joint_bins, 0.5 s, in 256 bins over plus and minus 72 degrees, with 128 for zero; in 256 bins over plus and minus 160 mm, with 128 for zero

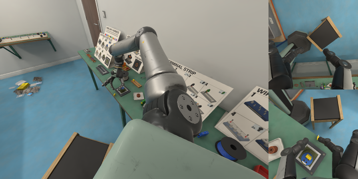R joints -59 124 20 66 -62 67 80, 471 -505 73, -14 56 -82, 97 24 0, 26, tips 0 -22 144, 23 103 129, 0 21 146, -23 103 129. L joints 138 30 -123 119 -66 33 -41, 455 148 214, 0 0 -100, 82 -57 0, 57, tips 0 38 145, 23 -102 130, 0 -36 146, -23 -99 133. Torso joints 657. Base. Head -63 43. Camera 93 -75 589, 33 -65 -69, -89 -46 0

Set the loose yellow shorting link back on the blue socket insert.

126 112 137 134 147 120 164 51 128 128 128 128 128 128 128 128 128 128 128 128 127 128 128 128 128 127 128 116 128 128 128 128 128 128 128 128 128 128 128 128 131 128 128 128 128 128
